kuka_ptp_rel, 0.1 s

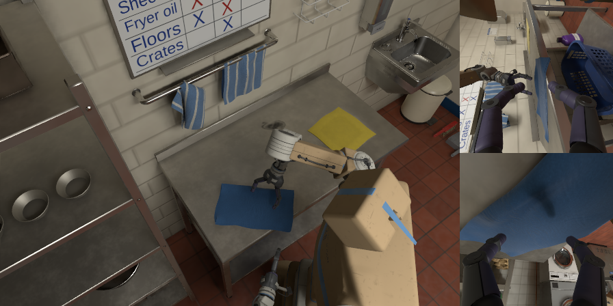R joints 117 -9 135 130 73 -9 9, 340 -259 933, 26 41 -87, -85 52 0, 104, tips 0 -60 146, 0 60 147. L joints 35 38 -72 108 -28 18 36, 249 -22 932, -13 -98 -17, 2 17 -99, 39, tips 0 28 146, 0 -27 147. Torso joints 524. Camera 298 440 2299, 14 -55 -83, -98 -20 -3

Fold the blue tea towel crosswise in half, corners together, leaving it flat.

R: PTP_REL {A1 0.40, A2 1.17, A3 -1.84, A4 0.38, A5 0.29, A6 3.49, A7 -5.14}
R: GRIP(103.9)
L: GRIP(39.1)
